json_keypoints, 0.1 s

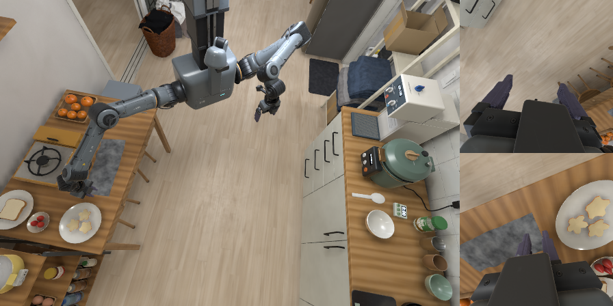R 274 -814 126, 0 5 -100, 69 -72 -4, 25. L 370 170 386, 0 0 -100, 0 -100 0, 94. Base. Camera 833 -358 1342, -33 25 -91, 46 89 7
{"right": {"points": [274.3, -820.1, 246.2, 258.5, -798.1, 127.1, 289.8, -830.4, 125.5]}, "left": {"points": [369.9, 169.9, 506.0, 369.9, 112.7, 386.1, 369.9, 226.7, 385.9]}, "base": [0.0, 0.0, 0.000]}

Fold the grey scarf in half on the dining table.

{"right": {"points": [247.1, -839.0, 213.8, 230.0, -822.9, 94.0, 264.7, -851.7, 93.7]}, "left": {"points": [369.9, 169.8, 506.0, 369.9, 112.7, 386.0, 369.9, 226.7, 385.9]}, "base": [0.3, 0.1, 0.000]}
